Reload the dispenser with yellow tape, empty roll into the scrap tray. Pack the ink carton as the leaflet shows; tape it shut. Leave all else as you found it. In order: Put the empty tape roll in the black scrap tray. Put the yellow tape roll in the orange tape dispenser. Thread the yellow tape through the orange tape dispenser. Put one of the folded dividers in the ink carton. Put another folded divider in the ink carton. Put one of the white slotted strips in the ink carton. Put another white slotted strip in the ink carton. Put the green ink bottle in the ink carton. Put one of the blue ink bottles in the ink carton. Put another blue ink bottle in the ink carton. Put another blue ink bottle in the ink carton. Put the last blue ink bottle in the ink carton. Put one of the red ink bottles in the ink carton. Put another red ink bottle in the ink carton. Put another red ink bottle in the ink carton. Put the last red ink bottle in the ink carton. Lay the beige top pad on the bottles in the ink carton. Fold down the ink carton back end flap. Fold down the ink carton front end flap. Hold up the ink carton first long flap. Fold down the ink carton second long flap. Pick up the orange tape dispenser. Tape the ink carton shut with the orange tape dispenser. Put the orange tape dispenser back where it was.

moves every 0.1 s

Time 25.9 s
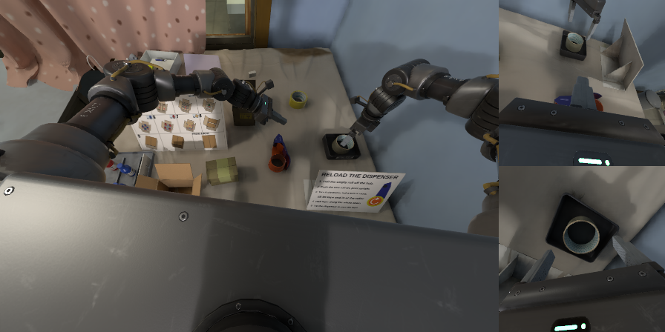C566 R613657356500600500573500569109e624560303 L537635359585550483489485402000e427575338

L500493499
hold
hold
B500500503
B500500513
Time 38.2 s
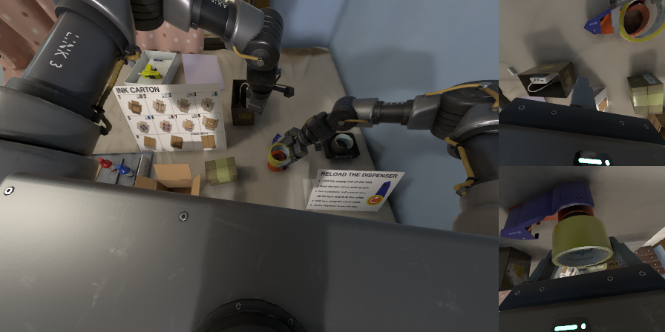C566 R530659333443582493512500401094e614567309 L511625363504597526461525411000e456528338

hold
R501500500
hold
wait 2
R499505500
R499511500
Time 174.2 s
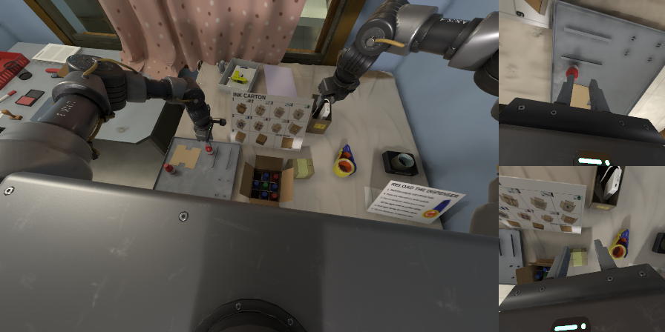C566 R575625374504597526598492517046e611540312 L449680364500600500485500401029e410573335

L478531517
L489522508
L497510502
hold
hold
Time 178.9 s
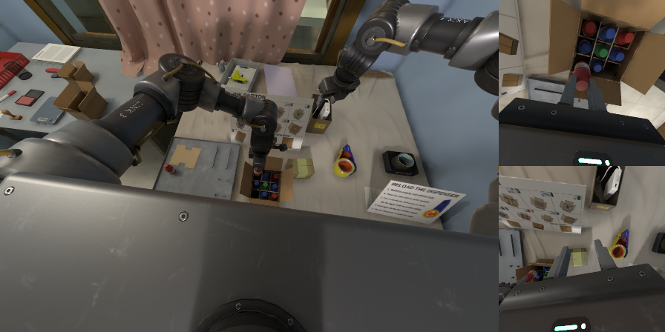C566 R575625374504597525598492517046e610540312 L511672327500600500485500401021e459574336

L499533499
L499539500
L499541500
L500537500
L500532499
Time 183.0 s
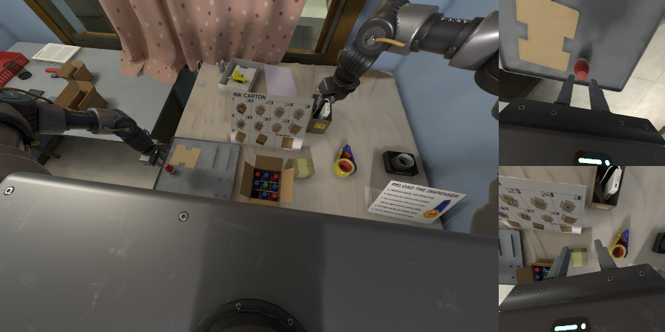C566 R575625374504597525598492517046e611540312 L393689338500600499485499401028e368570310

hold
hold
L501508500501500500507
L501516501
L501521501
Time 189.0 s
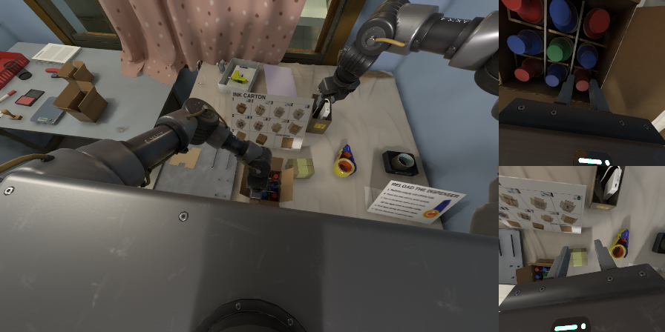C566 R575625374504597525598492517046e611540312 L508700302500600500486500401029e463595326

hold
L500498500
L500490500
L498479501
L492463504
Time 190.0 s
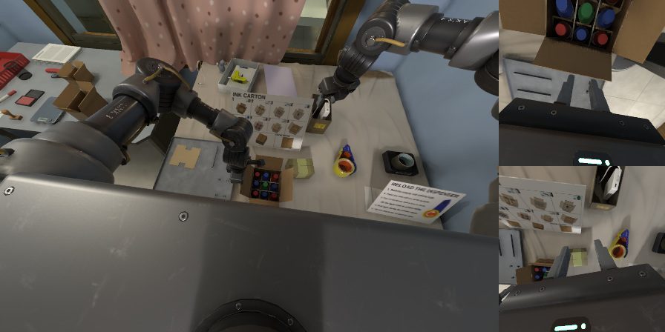C566 R575625374504597525598492517046e611540312 L487675315501600500485500401029e443576338

L442497534500501501500
L442499533499502501500
L443500533e441485494
L443500534500501500500e444483491
L444500533
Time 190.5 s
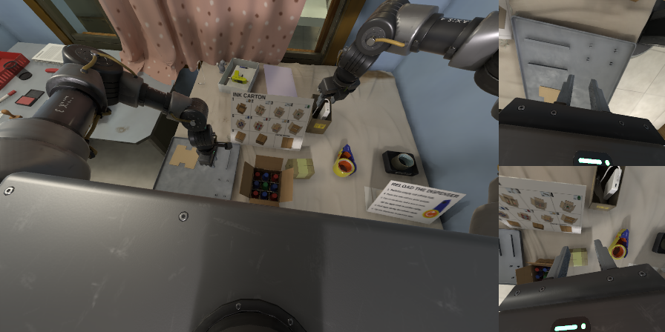C566 R575625374504597525598492517046e611540312 L457674333500600500482500402029e410568337

L443500534500501499500
L443500534
L443499534501501500500
L444501533501502500500e467498482
L444506532
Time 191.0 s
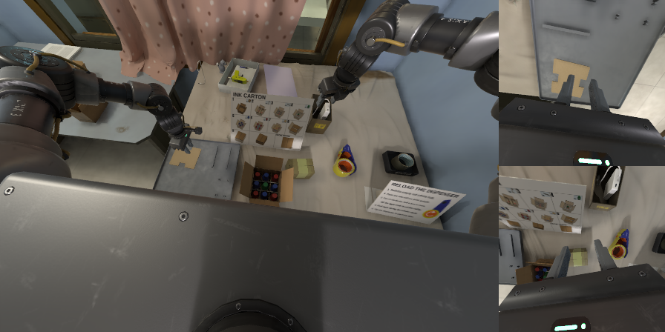C566 R575625374504597525598492517046e611540312 L426675352501600500480500402029e388564328

L448518530500501500500
L455528527
L467532520
L482528512
L493517504
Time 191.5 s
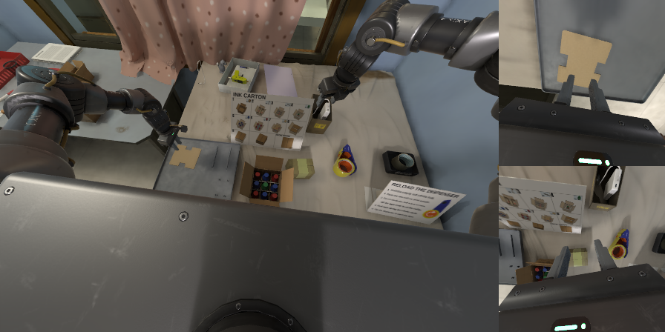C566 R575625374504597525598492517046e611540312 L408689362501600500479500402029e388572325

L499505500
hold
L501499500500501500500
hold
hold
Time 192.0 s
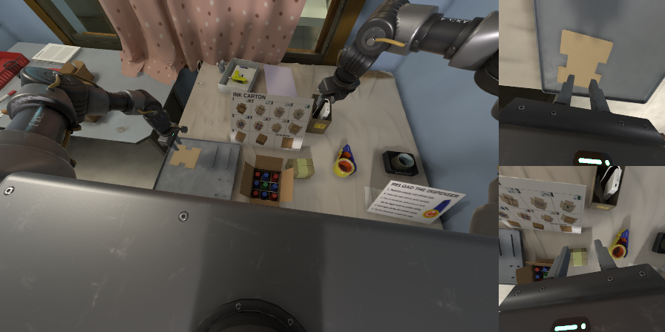C566 R575625374504597525598492517046e611540312 L408689362501600500478500402029e388573326

hold
hold
L501500499
hold
hold
hold
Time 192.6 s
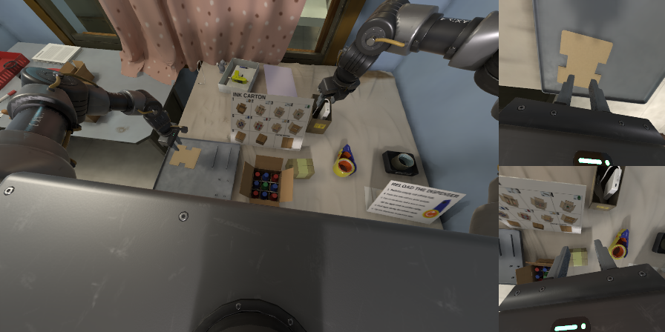C566 R575625374504597525598492517046e611540312 L408689362501600500479500402029e388573326

L500510499500500500540
L500520499500500501540
L500525500500500501540
L500524500500500500540
L501524499500500500540
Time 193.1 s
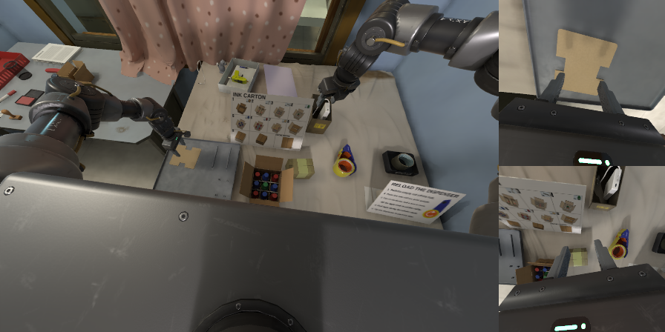C566 R575625374504597525598492517046e611540312 L408699362501600499479500402070e393581326

L500524499501500501532
L500524500
L500524500
L500524500
L501522500
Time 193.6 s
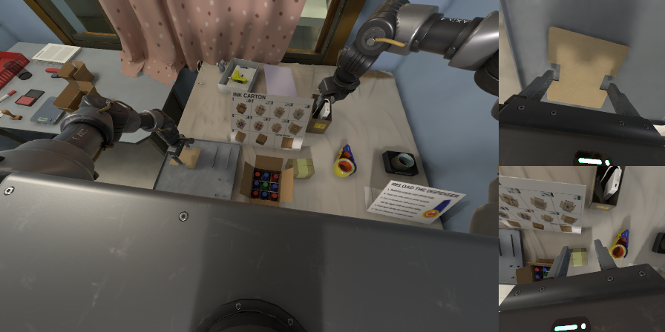C566 R575625374504597525598492517046e611540312 L408712362500600500479500402102e402592324

L501514500500500500500
hold
hold
hold
hold
hold
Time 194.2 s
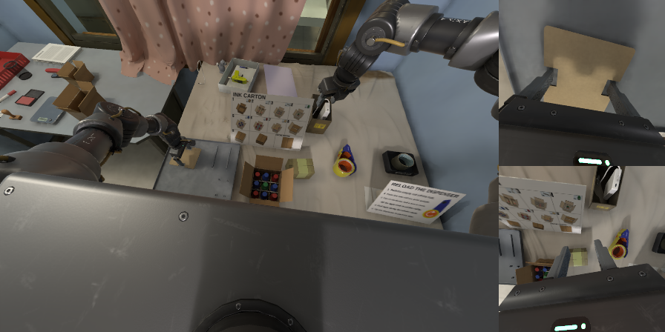C566 R575625374504597525598492517046e611540312 L408716362500600500479500402102e405596324

L499500501
hold
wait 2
L500500500500500500460
L500500500500500500460
L500500500500500500460
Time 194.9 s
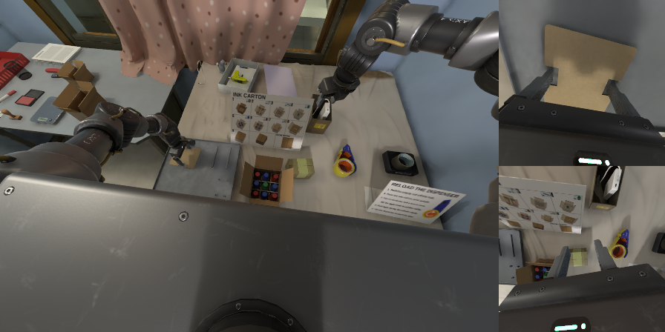C566 R575625374504597525598492517046e611540312 L408716362500600500479500402100e406596323

L500499499500500500460
L500499500500500500460
L499500500500500500490
L500495500500500500490
L500486499500500500490
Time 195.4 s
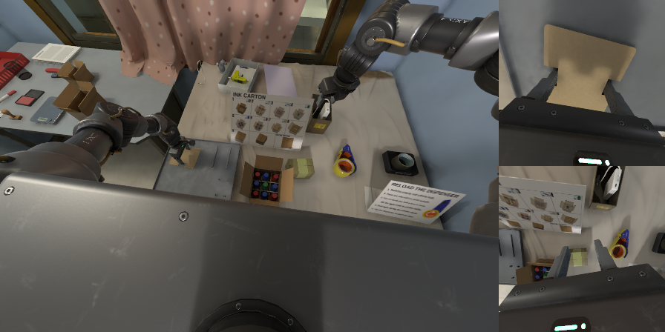C566 R575625374504597525598492517046e611540312 L408715362500600500479500402086e405595324

L502472499500498500500
L506456497500495500500
L510444496500491500500
L513439494499489500500
L520442491499487500500
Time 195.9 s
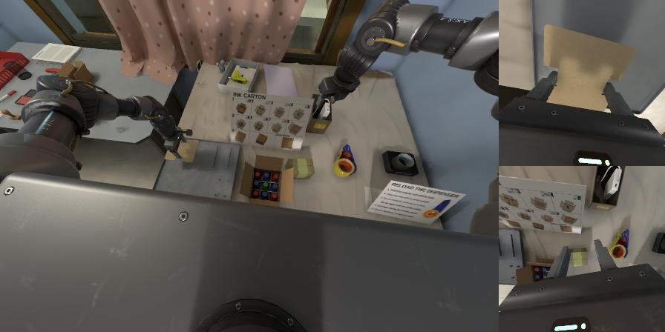C566 R575625374504597525598492517046e611540312 L412691361500600501490501401086e390575325

L529447487499484500500
L540460482499481500500
L550473478499478500500
L555486476499477500500
L557495475499478500500e529507515
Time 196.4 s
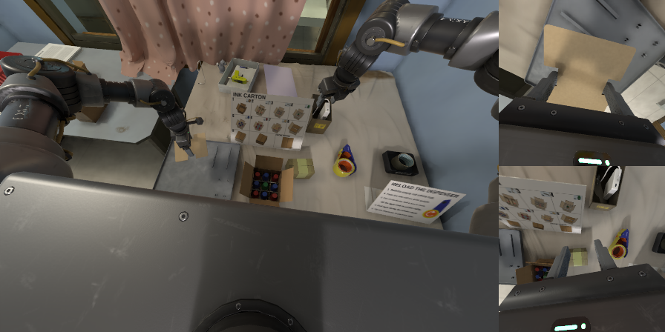C566 R575625374504597525598492517046e611540312 L434672351500600500526500404086e390568328

L559499475500478500500
L559500475500478500500
L558500475500478500500
L558500474500477500500
L557500474500478500500
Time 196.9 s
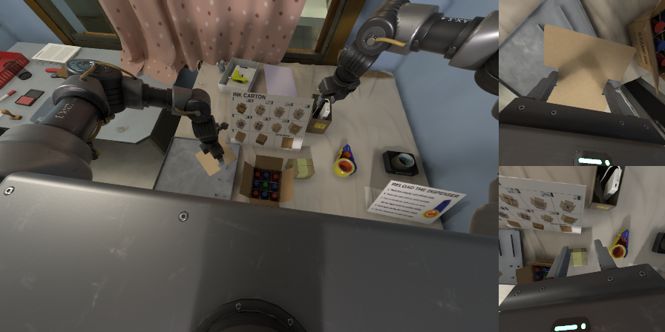C566 R575625374504597525598492517046e611540312 L465672337500600500563500422086e412575335

L558501475500478500500e555512507
L558500475500477500500e560502507
L558500475500477500500e562500504
L558501475500478500500e563499500
L557503475500478500500e562504493
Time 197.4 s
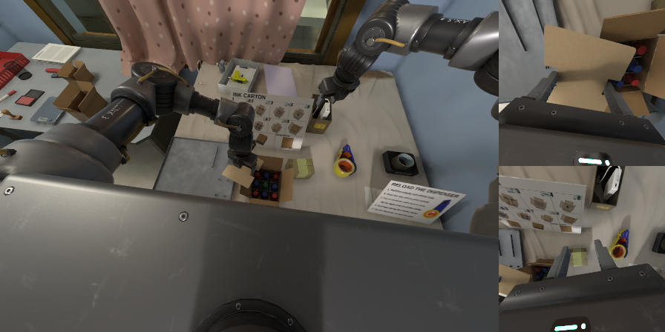C566 R575625374504597525598492517046e611540312 L497672323500600500589500455086e444578337

L554512476500479500500e556514486
L549524478500481500500
L539531483500485499500
L525530489501490499500
L512522495501494499500
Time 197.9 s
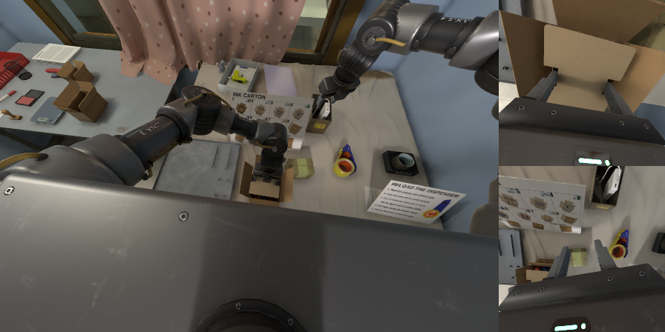C566 R575625374504597525598492517046e610540312 L520684313499600500599500484086e467588328

L504510498
L500502500
hold
hold
L499512500
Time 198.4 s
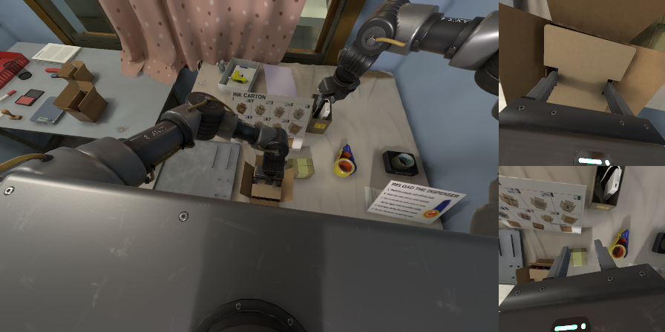C566 R575625374504597525598492517046e611540312 L521687313500600500599500487086e469590326

L498522501499501500500
L498521500
L499514500
L500508500
hold
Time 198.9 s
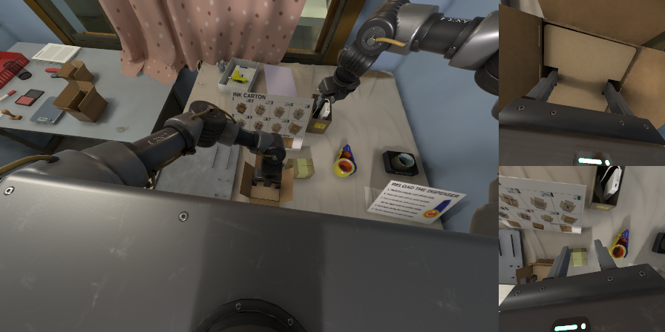C566 R575625374504597525598492517046e611540312 L521696313500600499599500486086e469595323

hold
hold
R500500500500500500540 L500500500500500500514
R500500500500500500540 L500500500500500500510
R500500500500500500540
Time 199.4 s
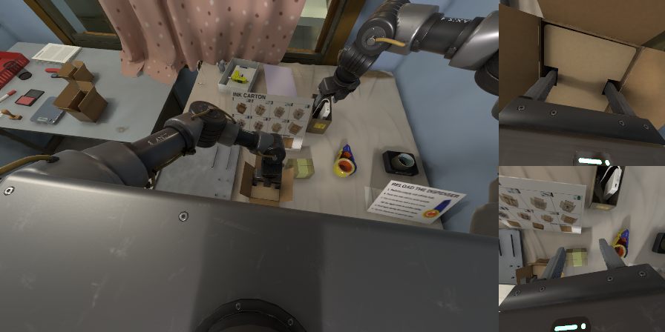C566 R575625374504597525598492517069e611540312 L521696313500600500599500486097e469595323

R500500500500500500532
hold
hold
L500498500
L500491500
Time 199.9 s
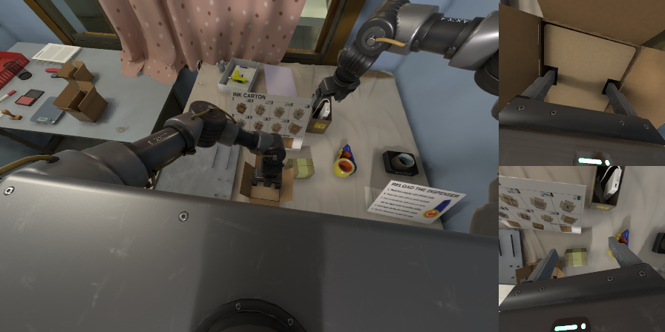C566 R575625374504597525598492517094e611540312 L521695313500600499599500486096e469595323

L500484503
L502477515
L504472530
L506474542
L507478549500500501500
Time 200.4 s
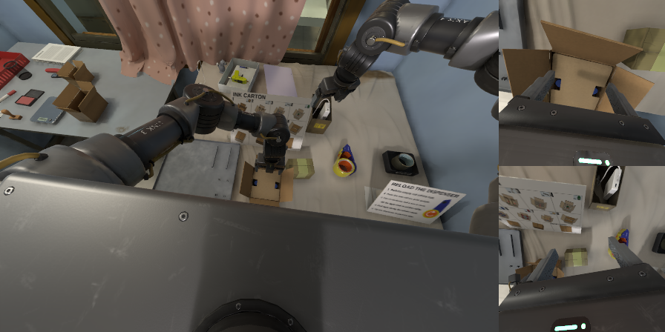C566 R576625374504597525598492517094e611540312 L523683327500600500599500486096e469586328

L507479551
L507481549
L506497539
L504513527
L502519515
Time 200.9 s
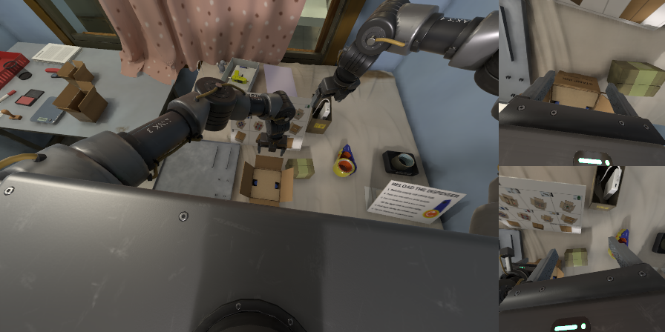C566 R575625374504597525598492517094e611540312 L526681348499600499599500486096e478580327

L501517505
L499510493
L497503483
L495499472
L494499464
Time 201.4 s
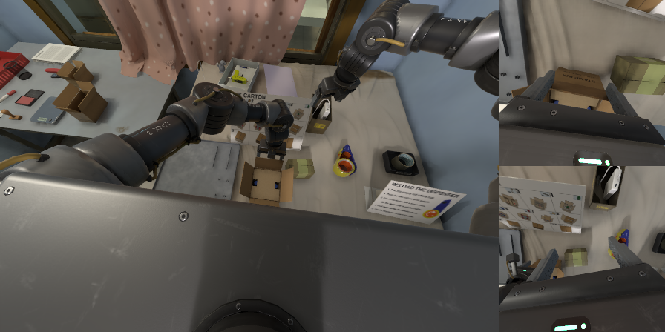C566 R575625374504597525598492517094e611540312 L525684340499600500599501486096e475584326

L494502464e484504505
L495506466
L496511470500500500500
R499501498500499500500 L497513475
R493505489500495500500 L497515482
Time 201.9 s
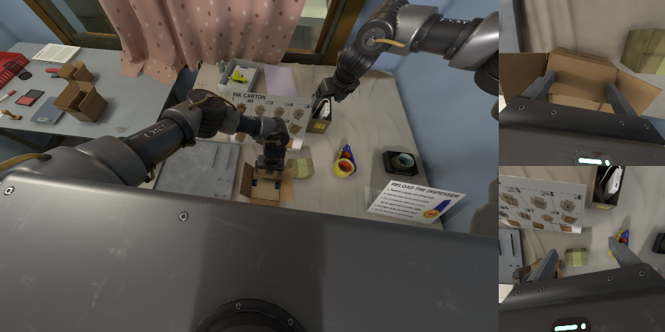C566 R575626373503597526598492519094e611540312 L522689324500600500599500486096e470588327

R487511478500491500500 L498515488
R479519465500485500500 L499512493
R473525455499481499500 L500506497
R470527450499479499500e504513498 L500494500
R470527450499479500500e502513500 L499481503
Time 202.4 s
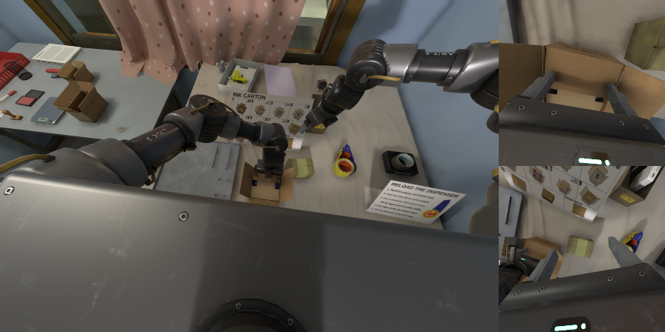C566 R562638352496597525587491549094e614546310 L522691322500600500599500486096e470592325

R470527450499479500500 L492466505
R470528449499478500500 L483457505499497499500
R470527450500479500500 L473463502496485497500
R469527450500479500500 L466477497492473495500
R469527450501479500500e481526506 L467489495489466493500
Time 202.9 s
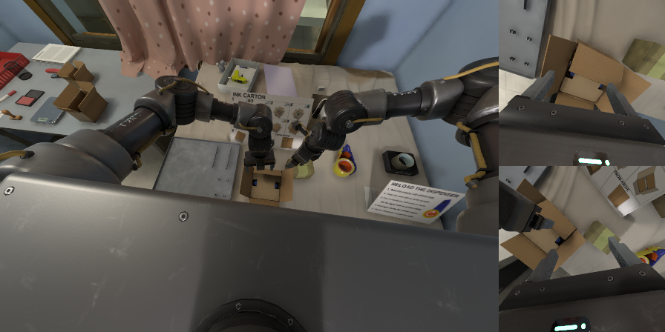C566 R545652324487597522561490579094e611558312 L510674323506600494599494513096e452584334

R469526451502479500500 L471496494489464492500
R470526450502479500500 L474499494489463492500e441513495
R471527449502479501500 L476500494489463492500e441513491
R471527450502479501500 L476499494489463492500
R472528452502480500500 L476499495489463492500
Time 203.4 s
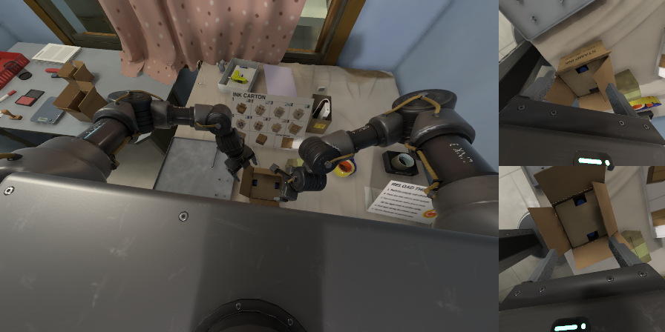C566 R529667297479596519526487596094e598577314 L496673319529595487566491575096e420591331

R478531463505485499500 L475499496489463492500
R487534476507491499500 L475502496490464492500
R495529488507496499500 L479513497492470493500
R500521497506499500500 L485525498493477495500
R503510508504500500500e509506493 L492528499496488497500
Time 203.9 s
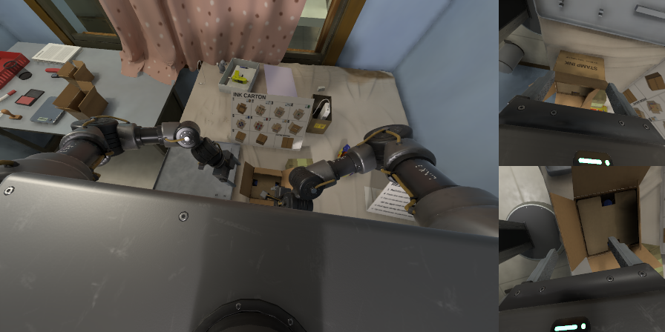C566 R525682289478594527514476596094e594597306 L486680318546589493515500599096e396600316

R504500517503500500500e507493501 L497524500499496499500
R504495528503500500500e509487505 L498514501
R504495534503500500500e511486504
R505498536503500500500e511485504
R505501533501500500500
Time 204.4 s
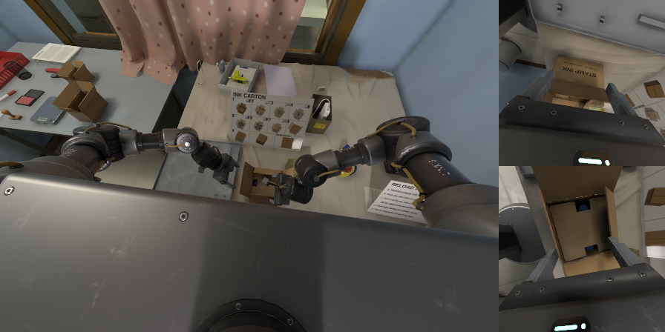C566 R527680305479592531513471595094e598591307 L485685318546588493514500599096e395603313

R505507526497500501500
R503512519493500501500
R502516512490500502500
R500517505488500502500
R500517501487500502500
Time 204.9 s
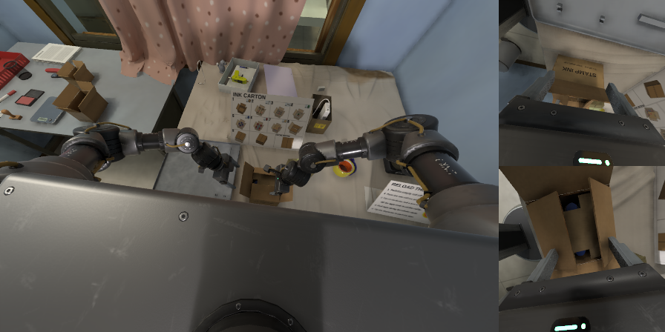C566 R528688312476596516514487598094e600590307 L485685318546588493514500599096e395603313

R500514499488500502500
R500512499491500501500
R500509499494500501500
R500505499
hold
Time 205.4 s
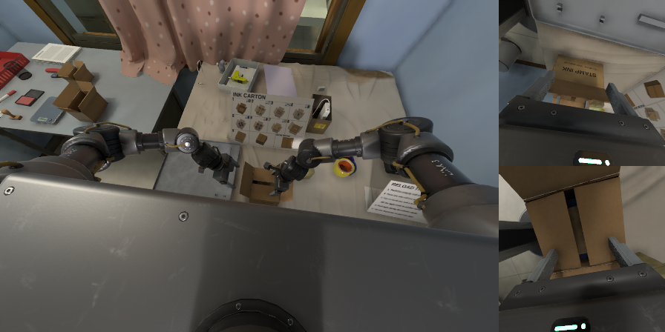C566 R528693312474596504514500599094e599591307 L485685318546588493514500599096e395603313

hold
R500500500
hold
L505500499
L514500498
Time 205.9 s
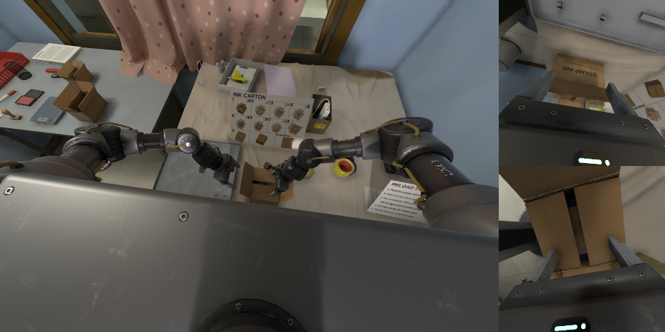C566 R528693312474596504514500599094e599591307 L486685318546588493514500599096e395603313

L524497497
L533493495
L536495495e531504511
L534501495
L529508496
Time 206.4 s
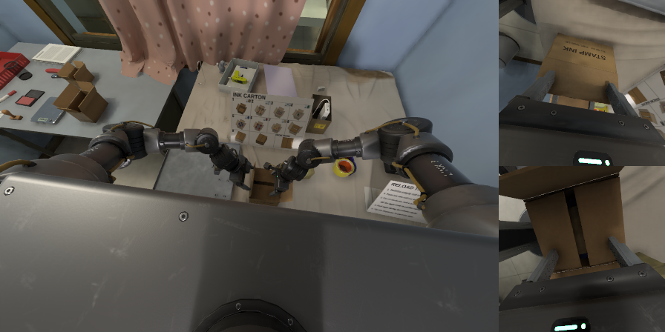C566 R528693312474596504514500599094e599592307 L503684316546588493514500599096e409607317

L524511496
R500500500 L517514497
L511516498
L506514499
L502509500
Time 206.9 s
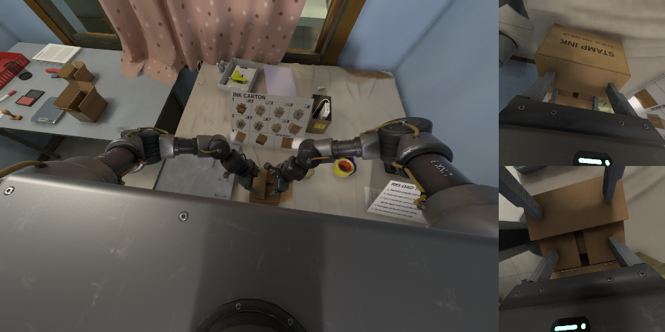C566 R528693312474596504514500599094e599592307 L510691315546588493514500599096e418612316

R500494500 L500506500
R500485500 L499505500
R500473500e503480509 L499504500
R501462500
R514464499499500499500
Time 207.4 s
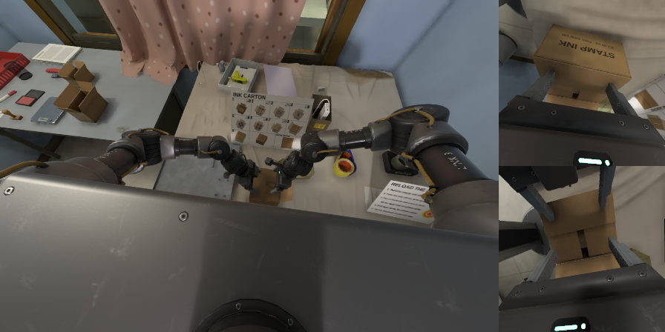C566 R529680312474596505514499599094e601584310 L511692315547588493514500599096e419612316

R533475496
R547487493
R554493492e549486475
R548505493e542493474
R537518496e528504477
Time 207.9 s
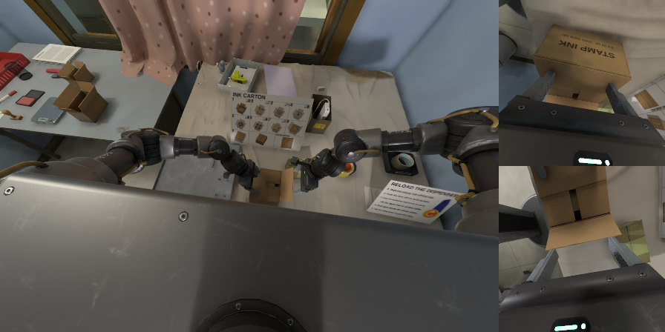C566 R552676308474597504514500599094e621576301 L510692315547588493514500599096e418612316

R523525497e515511483
R510525499e503514491
R497517501e494512500
R485507503e488508507
R474498505e481504514
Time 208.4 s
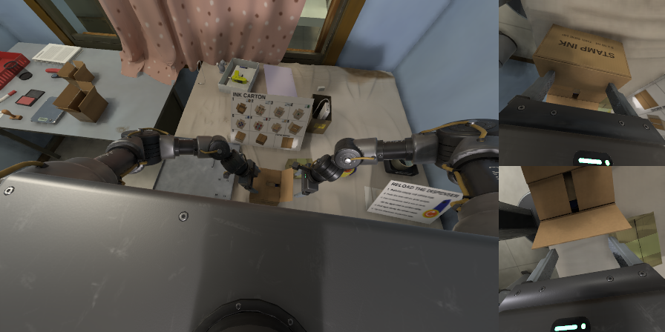C566 R553685308475597504514500599094e622582298 L510692315547588493514500599096e418612316

R465493505e473502519
R460495506e469504520
R461500506500500500500e467507518
R466507505e469511513
R472511505e473512509
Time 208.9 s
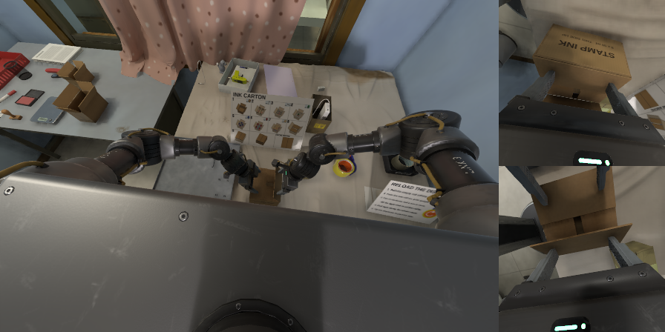C566 R534685311475597504514500599094e607585307 L511692315547588493514500599096e418612315

R479515503e479513504
R486517503e484513501
R493514501
R498508501
R499504501
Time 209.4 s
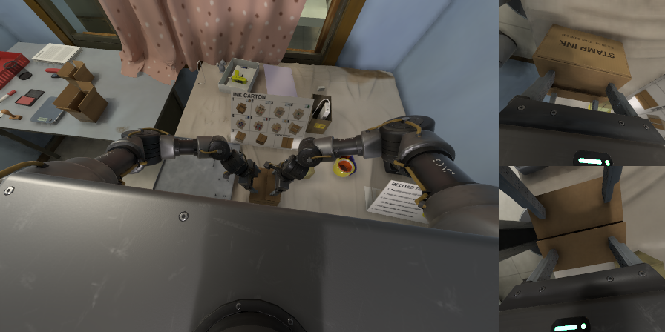C566 R528691312475597504514500599094e599590308 L511692315547588493514500599096e418612316

R500504501
R500503500
hold
hold
R500492500500500500460
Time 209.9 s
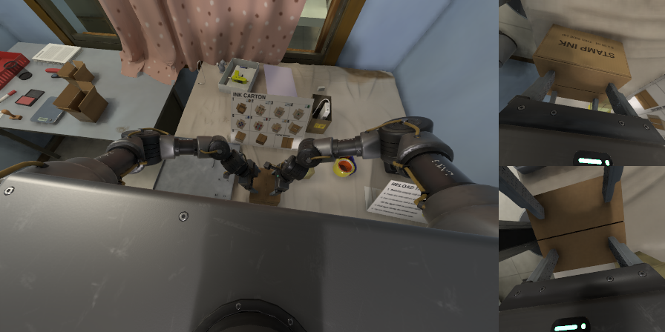C566 R528692312475597504514500599094e599591307 L511692315547588493514500599096e418612316

R501481501500500500460
R507471503501498499460
R516469504502494498500
R534482509505487496466e521474501
R551500513507480494500e529480493
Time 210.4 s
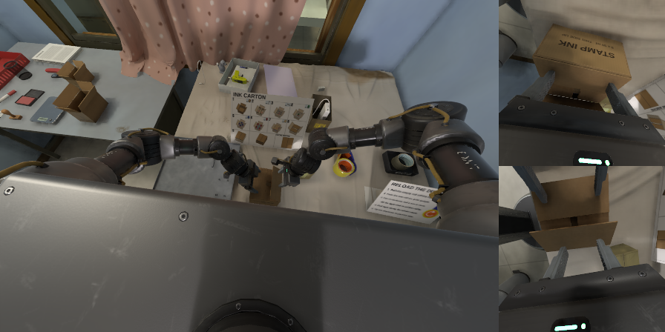C566 R539680315478597506500494600054e606581309 L511692315547588493514500599096e419612316

R561509515508477493500e533485487
R561510516508477493500e534487484
R561510517509477493500e535494478
R560510516509477493500e534497475
R560510516509477493500e532498474
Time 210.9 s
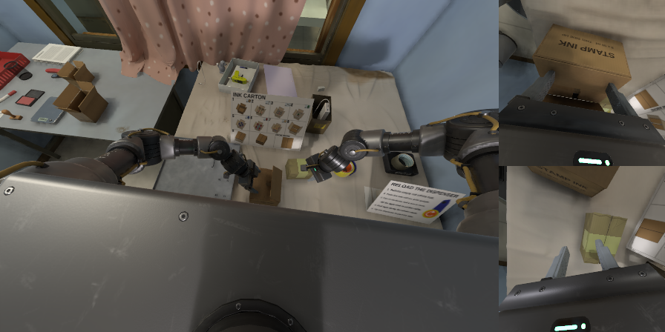C566 R572686323486598514457481588046e624576299 L511692315547588493514500599096e418612315

R561509516509476492500e530499473
R561509516508476491500e525500475
R560509516507477491500e520500478
R560510515506477490500e515499483
R561510515506477489500e513503483
